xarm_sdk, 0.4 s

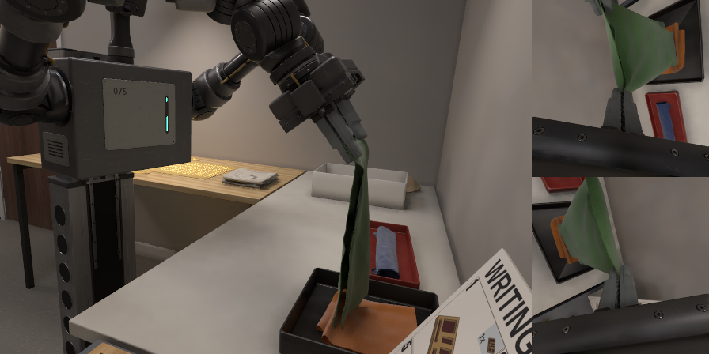R 737 -104 1094, 57 26 -78, 77 17 62, 3. L 700 15 1108, 63 -9 -77, -73 26 -63, 2. Base. Camera 916 -581 1161, -54 81 -22, 82 57 5
right.set_servo_cartesian([736.7, -104.3, 1093.8, 141.8, -6.2, 107.2])
right.set_gripper_position(20)
left.set_servo_cartesian([700.2, 14.8, 1108.1, -140.5, 5.8, -105.1])
left.set_gripper_position(16)
base.move(0.0, 0.0, 0.0)

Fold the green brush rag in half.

right.set_servo_cartesian([736.5, -104.6, 1093.9, 141.8, -6.2, 107.1])
right.set_gripper_position(0)
left.set_servo_cartesian([700.1, 15.1, 1108.3, -140.5, 5.9, -105.0])
left.set_gripper_position(1)
